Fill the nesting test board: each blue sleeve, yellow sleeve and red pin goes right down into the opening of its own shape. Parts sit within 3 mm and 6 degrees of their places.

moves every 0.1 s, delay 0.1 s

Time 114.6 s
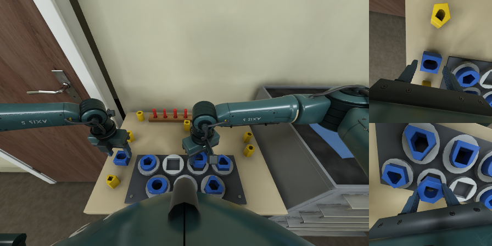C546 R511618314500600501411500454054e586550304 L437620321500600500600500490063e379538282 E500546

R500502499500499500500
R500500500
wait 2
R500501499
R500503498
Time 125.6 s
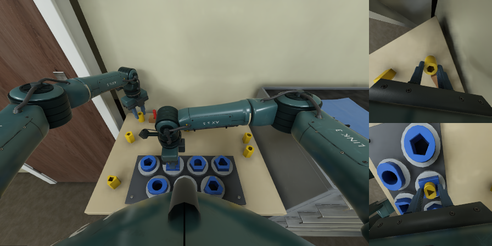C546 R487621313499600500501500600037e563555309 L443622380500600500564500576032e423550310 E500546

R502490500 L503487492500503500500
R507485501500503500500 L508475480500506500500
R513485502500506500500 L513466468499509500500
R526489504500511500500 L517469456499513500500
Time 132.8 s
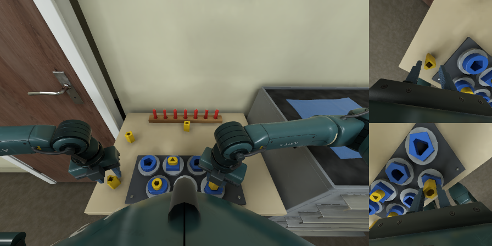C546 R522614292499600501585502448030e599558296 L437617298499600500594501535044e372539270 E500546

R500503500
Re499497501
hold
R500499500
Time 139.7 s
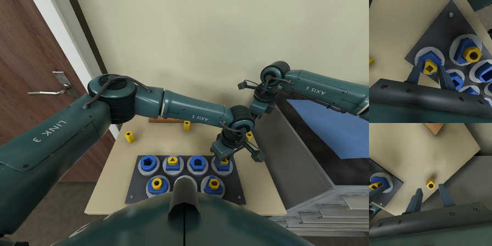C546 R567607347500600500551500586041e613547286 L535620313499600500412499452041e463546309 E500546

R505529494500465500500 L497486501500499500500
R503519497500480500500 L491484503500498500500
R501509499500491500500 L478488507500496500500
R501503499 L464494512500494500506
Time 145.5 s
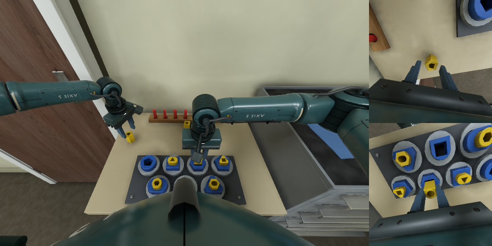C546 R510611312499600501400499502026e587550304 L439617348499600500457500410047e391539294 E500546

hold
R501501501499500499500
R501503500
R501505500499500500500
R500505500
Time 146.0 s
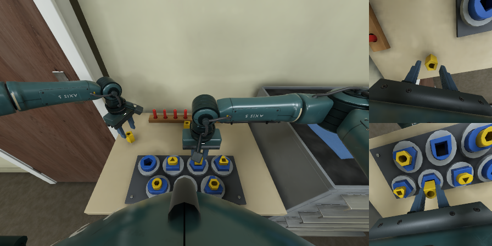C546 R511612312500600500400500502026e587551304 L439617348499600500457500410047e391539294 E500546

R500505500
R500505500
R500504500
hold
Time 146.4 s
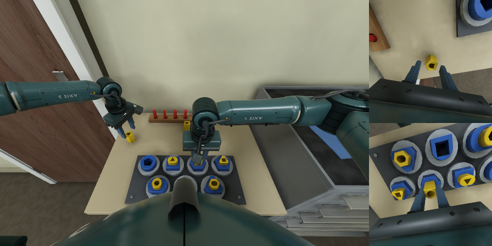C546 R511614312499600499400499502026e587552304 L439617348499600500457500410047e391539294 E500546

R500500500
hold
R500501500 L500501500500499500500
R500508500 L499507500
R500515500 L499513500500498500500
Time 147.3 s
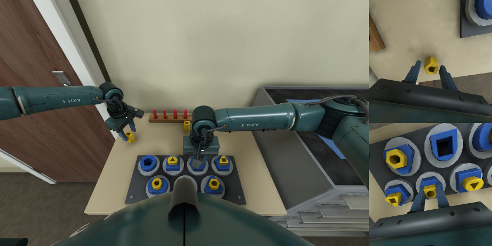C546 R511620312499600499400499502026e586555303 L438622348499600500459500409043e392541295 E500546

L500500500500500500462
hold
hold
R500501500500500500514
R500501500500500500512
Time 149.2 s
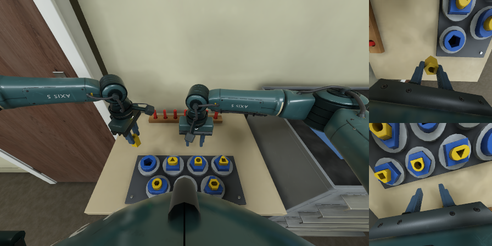C546 R507614331499600499400500508041e579552307 L454607329499600501481501402031e391533293 E500546

R488500558501504500500 L525507469499489500500
R489503552502504500500 L516508481499493499500
R492506543502503500500 L508508490500496499500
R495508527 L503505496
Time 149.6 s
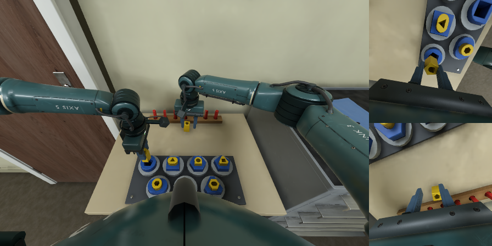C546 R503615355500600499401500514041e563552310 L464610316499600500498500400031e395534297 E500546

R497508513501501500500 L501502499
R499506505
hold
hold
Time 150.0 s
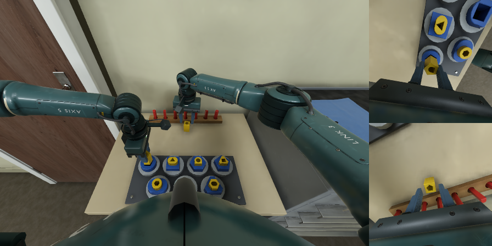C546 R501618362500600500401500516041e556553310 L465611315499600501499501400031e395535297 E500546

hold
L500501500
L500502501
L500504501499499500500
L500505500
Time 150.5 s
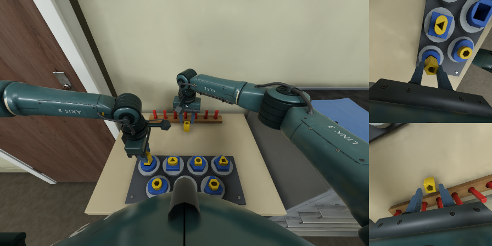C546 R501619362500600500401500516041e556553310 L465611315499600501499501400031e395535297 E500546

L500506499
L500506500
L500504500
hold
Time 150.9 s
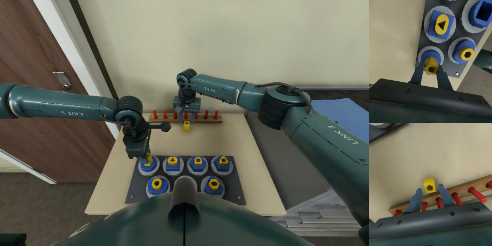C546 R501619362500600500401500516041e556553310 L465614315499600500500500400031e396537298 E500546

hold
L500501500
L500508500
L500515500
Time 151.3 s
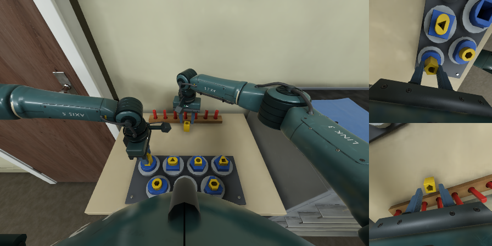C546 R501619362500600500401500516041e556553310 L465615315499600500500500400031e396537298 E500546

L500515500
R500501500 L500512500
R500507500 L500507500
R500513500 L500503500500500500515
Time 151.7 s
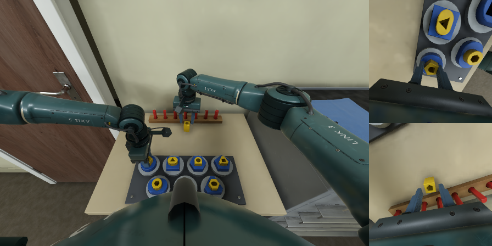C546 R501619362500600500401500516041e556553310 L465621315499600500500500400031e397540298 E500546

R500513500 L500500500500500500512
R500509500500500500460
R500505500 L500500500
hold
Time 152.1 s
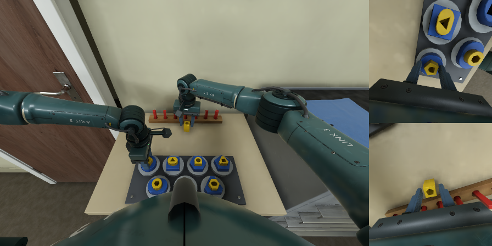C546 R501624362500600500401500516037e555555310 L465621315499600500500500400043e397540299 E500546

hold
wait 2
L500499500
L500494500
L500488500
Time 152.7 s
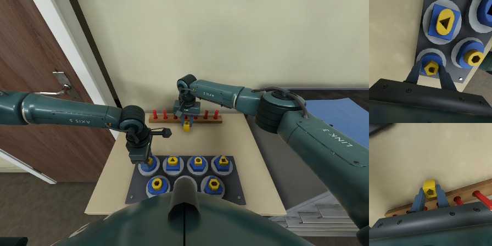C546 R501624362500600500401500516027e555556310 L465621315499600500500500400043e397541299 E500546

L500475500
R500499500 L500464500e497479496
R500495497500503500500 L500460500
R500488493500508500500 L497465499
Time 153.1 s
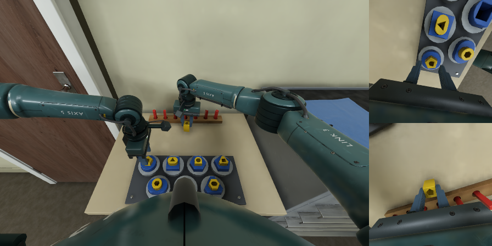C546 R501623362500600500401500516027e555555310 L465610315500600500500500400043e395535297 E500546

R499476484500519500500 L489478497
R498467475500531500500 L480491495
R499469466500541500500 L471500493
R499478460500547501500 L467505492501500500500
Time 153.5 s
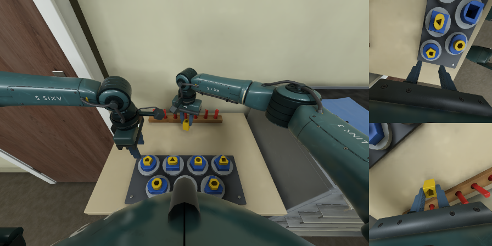C546 R501614356500600501409500542027e562551310 L460600314500600500500500400043e390530293 E500546

R499489458499551501500 L474508493
R499496457499553500500 L484509496
R499500456499553500500 L493506499
R499501456499554500500
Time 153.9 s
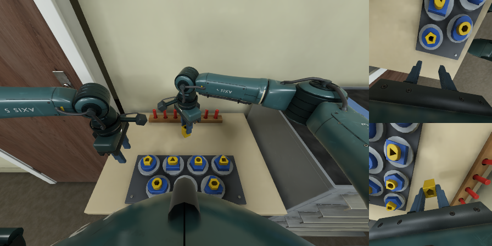C546 R500607339499600501460499592027e571549309 L450603311500600501500501400043e382532284 E500546

R498500456499554500500
R498500456500554500500
R499500456500554500500
R499501457500554500500
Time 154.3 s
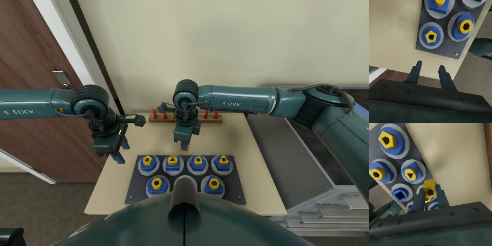C546 R499607320499600501537499593027e575552308 L449603311500600501500501400043e381533283 E500546

R499500457500554500500 L500500500
R498500458499552500500
R498502462499547500500
R499506468500540500500
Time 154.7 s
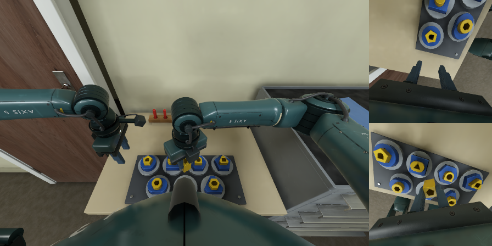C546 R499607302499600501592500540027e575557307 L449603311500600501500501400043e381533284 E500546

R500508479500528500500
R499508489500515500500
R499506496
R500503499
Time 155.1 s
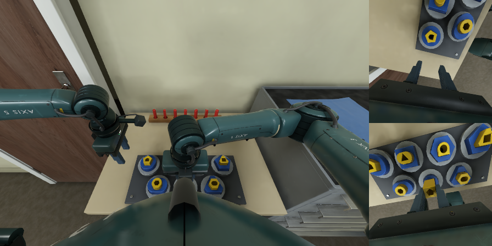C546 R498610292499600501600501498027e573562306 L449603311500600501500501400043e381533284 E500546

hold
hold
hold
R500501500
R501502500499499500500
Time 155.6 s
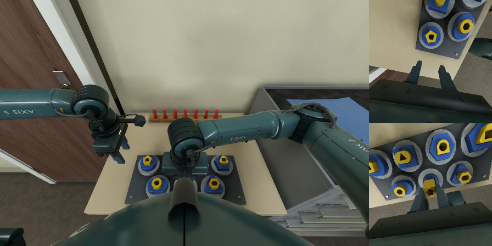C546 R498611292499600501600501497027e573562306 L449603311500600501500501400043e381533284 E500546

R501504499
R500505500
R500506500
R500506500
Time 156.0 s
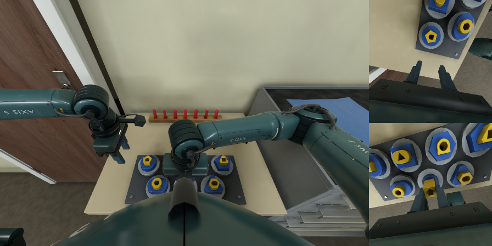C546 R499612292499600500600501498027e574563306 L449603311500600501500501400043e381533284 E500546

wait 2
R500500500
hold
R500501500 L500500500500500500487
R500507500 L502500503
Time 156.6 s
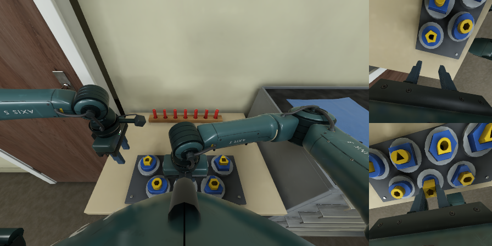C546 R499614292499600500600501498027e574564305 L449603311500600501500501400043e381533284 E500546

R500515500 L504499508500499499500
R500516500 L512499521500495498500e511495513
R500512500 L519499534500492497500
R500508500 L526499546500490497500
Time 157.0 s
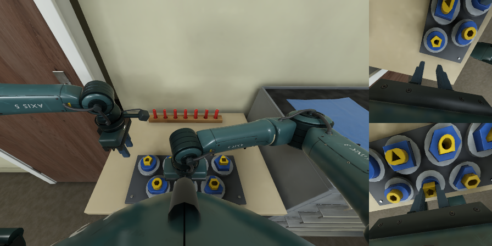C546 R499619292499600500600501498027e574566305 L453603317502600501505501400030e384532286 E500546

R500503501500500500514 L530500552501489496500
R500502501500500500512 L531500555501488495500
L531500556501488495500
L531500556502488495500
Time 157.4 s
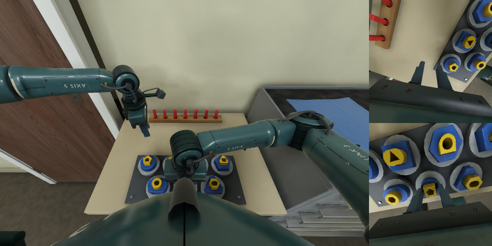C546 R498620292499600500600501498040e574567304 L465603339507600501521500402030e397533298 E500546

R500501500 L532500557503488495500
R500497500 L532501557503488495500
R501490500 L531502556503488495500
R505475502 L528510550503489496500
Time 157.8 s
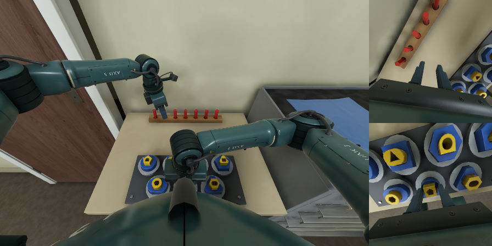C546 R499619292499600500600501498039e574567304 L479603363514599505538500408030e415537308 E500546

R513462506 L525518544503491497500
R527459514 L517519530502494498500
R541465520 L509513516502496499500
R551478524 L503507507
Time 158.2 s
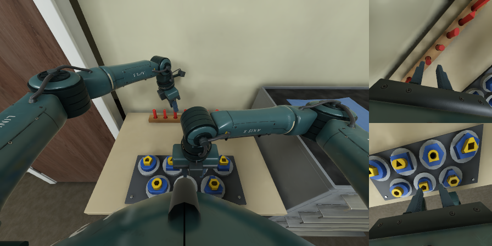C546 R507604296499600500600501498039e580559305 L488609378517598509549500413030e435544312 E500546

R555492526
R557498528e553489468
R557500528e547489466
R557500528e541490465
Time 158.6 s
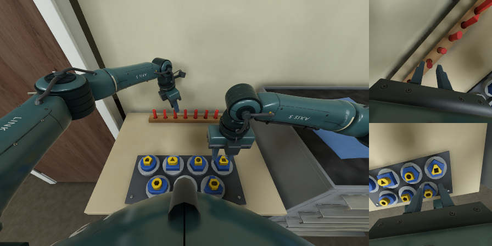C546 R531601307499600500600501498039e603553294 L489611379517598511550501413030e437545312 E500546

R556501528
R551502526
R543505522
R529507515
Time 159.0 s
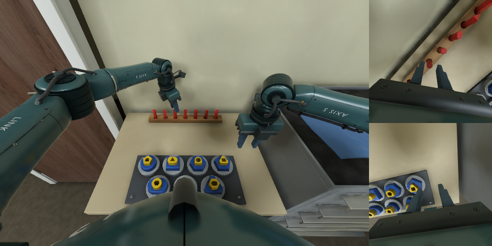C546 R552601318500600500600500498039e618550279 L489611379517598511549501413030e437545312 E500546

R516509508
R506507503501500500500
R502503501
hold
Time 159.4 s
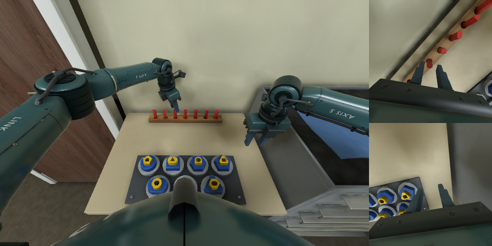C546 R561604322500600501600500498039e621550275 L489611379517598511549501413030e437545312 E500546

hold
R498499503500501500492 L500508501
R496498508501503500500 L500514502499500499500
R491499521502507500500 L500514501
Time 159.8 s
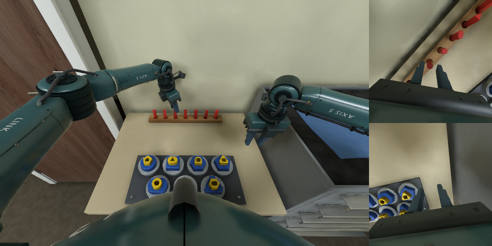C546 R560604323500600501600500497031e621550275 L489613380517598511549501413030e438546313 E500546

R487500534504511499500 L500509501500500500470
R482500546505515499500
R479500553506518499500 L500502500
R478499557506519499500
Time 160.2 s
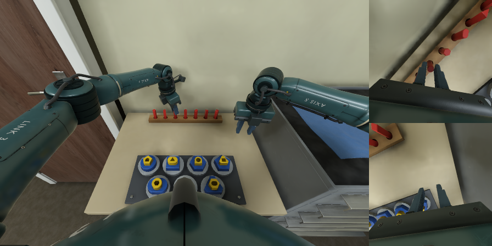C546 R554604338501600506598500479031e614552284 L489616380517598510549500413016e439549312 E500546

R478499558507519498500e460497533
R479501557507519497500
R479504556507519497500
R481511550506517498500 L500496500
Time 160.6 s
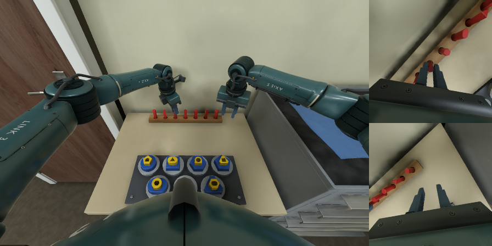C546 R545605362507599513588500453031e597551299 L489616380517598510549500413014e439549312 E500546

R484517542505514498500 L500489500
R490517528503509498500 L501476496
R495512514502505499500 L503467490
R499506505e495501501 L508464479e479473499
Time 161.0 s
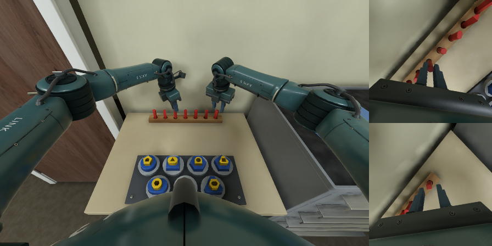C546 R539611377513598515578500438031e578553307 L489609379517598510549500413014e438546312 E500546

L513469466
L517480455
L518492448
L519499446
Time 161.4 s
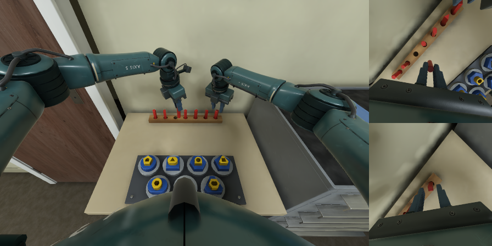C546 R539612378513598516578500437031e576553307 L495598363517598511550501413014e428536311 E500546

L520500445
L521500445
L521500445
L520501446e506490500
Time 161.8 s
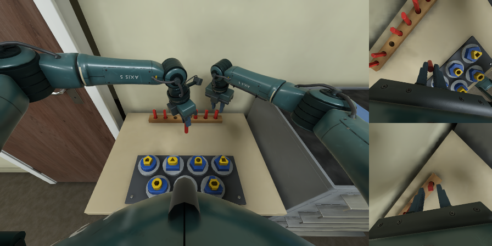C546 R539612378513598516578500437031e576553307 L503598340517598511550501413014e424532310 E500546

L520501447
L517503454
L514506463
L509508476
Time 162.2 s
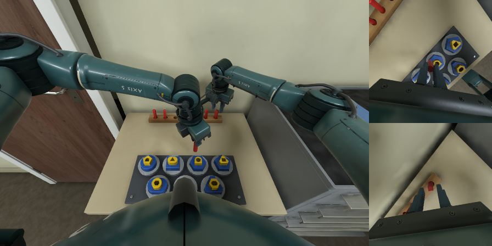C546 R539612378513598516578500437031e576553307 L510599319517598511550501413014e427528311 E500546

L505508487
L502505495
hold
hold
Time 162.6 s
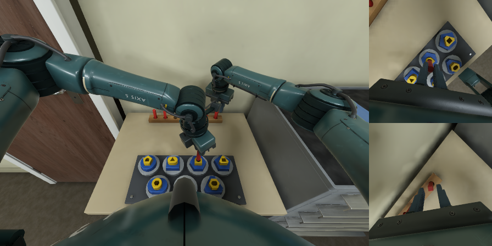C546 R539612378513598516578500437031e577553307 L512602314517598510550500413014e430529311 E500546

hold
L500502501
L500503501
L500505500
L500505500
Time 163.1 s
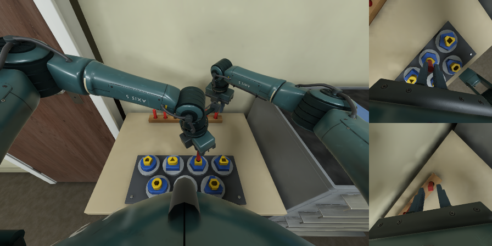C546 R539612378513598516578500437031e577553307 L513602314517598510549500413014e431529311 E500546

L500506500
L500505500
L500504500
hold
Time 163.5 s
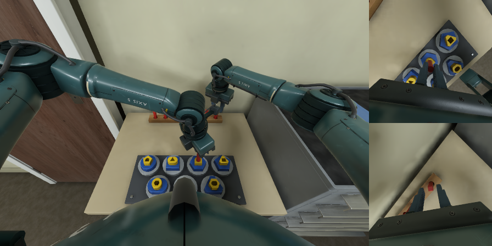C546 R539612378513598516578500437031e577553307 L513605314517598510549500413014e431531311 E500546

hold
L500501500
L500509500
L500517500
L500520500
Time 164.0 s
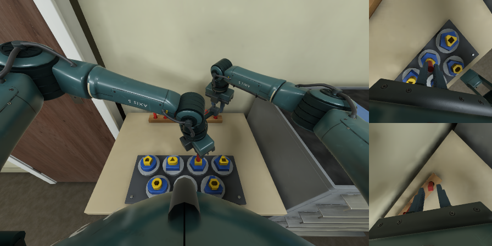C546 R539612378513598516578500437031e577553307 L513606314517598510549501413014e431532312 E500546

R499501501 L500517500
R499507501501501500500 L499514500
R500514501501503500500 L500511500
R501514501 L500506500
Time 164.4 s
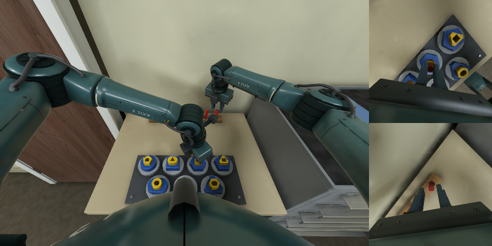C546 R539613378513598517578501437031e576554307 L512614314517598510549501413014e432536312 E500546

R500510501500501500469 L500502500500500500514
L500501500500500500512
hold
R501500500
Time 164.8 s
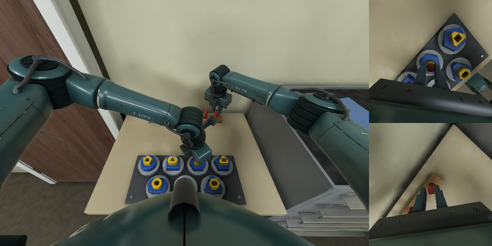C546 R539617378513598517576501435016e575556307 L512616314517598510549500413024e432537312 E500546

hold
hold
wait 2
L500499500
L500494500
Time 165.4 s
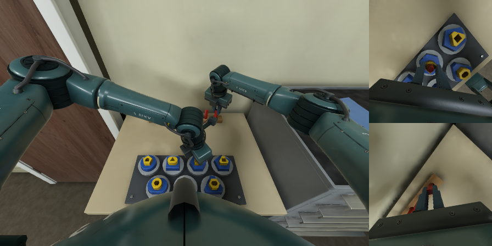C546 R539617378513598517576501435012e575556307 L512616314517598510549500413026e432537312 E500546

R500499500 L499488501e498489499
R500494500 L496482506500498500500
R500487499 L492479513500494500500
R499474494500498500500 L485484525500488500500
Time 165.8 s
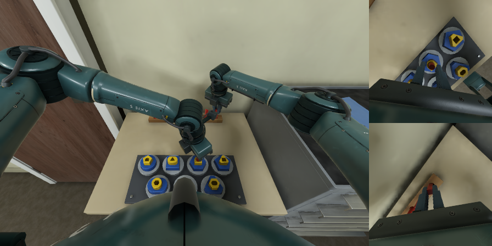C546 R539616378513598517576501435012e575555307 L512611315517598511550501414026e431533312 E500546

R498463487500496500500 L479493537500483500504
R498464471499491500500 L474499546500479500500
R497473456499487500500 L471501550500477500500
R497485445499484499500 L470501552500476500500
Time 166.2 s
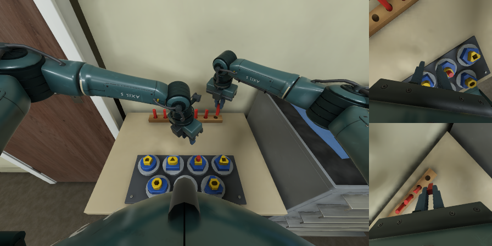C546 R538602370511598518582501443012e583550306 L502606332514598515572500431030e425532310 E500546

R496495439499482500500 L470500551500477500500
R496501436499481500500 L470500552500476500500e499500500
R496501436499481500500 L471500552501476500500e502502501
R495501436498481500500 L471499552501477501500e507503502
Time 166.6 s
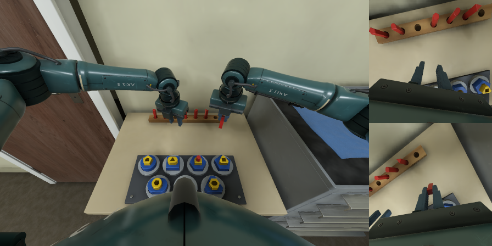C546 R537599344507597522594501466012e599550298 L489607355508598518592500460030e421534310 E500546

R495502437498482500500 L471501550500477501500
R496504444499484500500 L475503544500480500500
R497506453499486500500 L479506536501483500500
R498509468499490499500 L486508524501489500500
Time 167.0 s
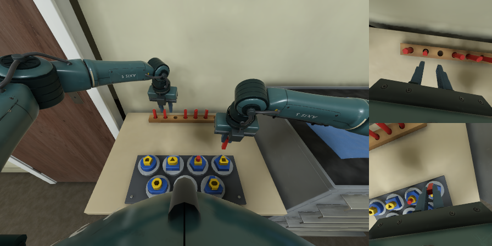C546 R535599320501597523600501490012e607551291 L478607375502598520600500491030e426536311 E500546

R499510483499495500500 L494509512501495501500
R499507493499498500500 L499506505
hold
L500500500500500500500
